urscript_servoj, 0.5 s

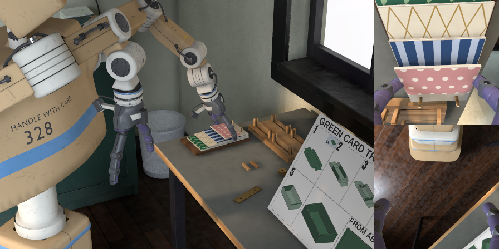R joints 122 -13 -89 90 -84 31 104, 283 22 313, 0 0 -100, 0 100 0, 126, tips 0 -74 146, 0 74 147. L joints 87 104 -128 91 -31 -15 41, 185 714 35, 22 32 -92, -83 56 -1, 94, tips 0 57 146, 0 -53 147. Torso joints 515. Base. Camera 952 -944 1015, -43 78 -46, 88 47 -2
servoj([2.1359, -0.2182, -1.5456, 1.5669, -1.4663, 0.5332, 1.8206]) # right
rq_move(0) # right
set_thumb([0.000, -0.074, 0.146]) # right
set_index([0.000, 0.074, 0.147]) # right
servoj([1.5204, 1.8180, -2.2349, 1.5896, -0.5336, -0.2608, 0.7103]) # left
rq_move(66) # left
set_thumb([0.000, 0.057, 0.146]) # left
set_index([0.000, -0.053, 0.147]) # left
set_torso([0.515])
set_base([0.000, 0.000, 0.0000])

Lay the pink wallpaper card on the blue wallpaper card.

servoj([2.1357, -0.2179, -1.5462, 1.5662, -1.4662, 0.5334, 1.8196]) # right
servoj([1.5200, 1.8084, -2.2377, 1.5846, -0.5350, -0.2598, 0.7171]) # left
rq_move(96) # left
set_thumb([0.000, 0.036, 0.146]) # left
set_index([0.000, -0.021, 0.144]) # left
set_base([0.000, 0.000, -0.0002])
